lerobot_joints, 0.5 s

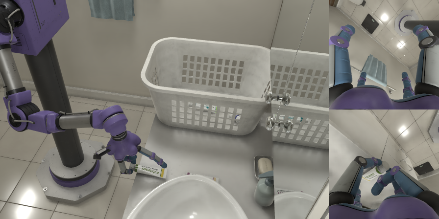R joints 18 29 90 71 -121 -51, 608 -457 850, 18 0 -98, -3 100 0, 25, tips 0 -23 178, -26 0 113, 1 22 180, -140 0 161. L joints 24 138 127 -70 103 -98, 329 364 1307, 0 0 -100, 0 -100 0, 195, tips 0 110 179, 110 0 179, 0 -110 179, -110 0 179. Camera 931 -1228 1968, -17 70 -70, 97 23 0
{"right_j1.pos": 18.2, "right_j2.pos": 29.2, "right_j3.pos": 89.5, "right_j4.pos": 70.6, "right_j5.pos": -120.6, "right_j6.pos": -50.7, "right_grip.pos": 13, "right_thumb_x.pos": 0.0, "right_thumb_y.pos": -22.6, "right_thumb_z.pos": 178.3, "right_index_x.pos": -25.7, "right_index_y.pos": -0.1, "right_index_z.pos": 113.3, "right_middle_x.pos": 0.6, "right_middle_y.pos": 21.7, "right_middle_z.pos": 180.4, "right_ring_x.pos": -139.9, "right_ring_y.pos": -0.1, "right_ring_z.pos": 160.9, "left_j1.pos": 24.2, "left_j2.pos": 137.9, "left_j3.pos": 127.5, "left_j4.pos": -69.8, "left_j5.pos": 102.6, "left_j6.pos": -97.8, "left_grip.pos": 100, "left_thumb_x.pos": 0.0, "left_thumb_y.pos": 109.8, "left_thumb_z.pos": 178.8, "left_index_x.pos": 109.9, "left_index_y.pos": 0.0, "left_index_z.pos": 178.8, "left_middle_x.pos": 0.0, "left_middle_y.pos": -109.9, "left_middle_z.pos": 178.8, "left_ring_x.pos": -109.9, "left_ring_y.pos": 0.0, "left_ring_z.pos": 178.8}

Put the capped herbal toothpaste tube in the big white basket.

{"right_j1.pos": 19.1, "right_j2.pos": 29.7, "right_j3.pos": 90.5, "right_j4.pos": 72.7, "right_j5.pos": -123.2, "right_j6.pos": -48.7, "right_grip.pos": 5, "right_thumb_x.pos": 0.0, "right_thumb_y.pos": -9.2, "right_thumb_z.pos": 170.0, "right_index_x.pos": -25.6, "right_index_y.pos": -0.1, "right_index_z.pos": 113.3, "right_middle_x.pos": -1.0, "right_middle_y.pos": 9.5, "right_middle_z.pos": 174.0, "right_ring_x.pos": -139.6, "right_ring_y.pos": -0.1, "right_ring_z.pos": 160.2, "left_j1.pos": 24.2, "left_j2.pos": 137.9, "left_j3.pos": 127.5, "left_j4.pos": -69.9, "left_j5.pos": 102.6, "left_j6.pos": -97.8, "left_grip.pos": 100, "left_thumb_x.pos": 0.0, "left_thumb_y.pos": 109.8, "left_thumb_z.pos": 178.8, "left_index_x.pos": 109.9, "left_index_y.pos": 0.0, "left_index_z.pos": 178.8, "left_middle_x.pos": 0.0, "left_middle_y.pos": -109.9, "left_middle_z.pos": 178.8, "left_ring_x.pos": -109.9, "left_ring_y.pos": 0.0, "left_ring_z.pos": 178.8}
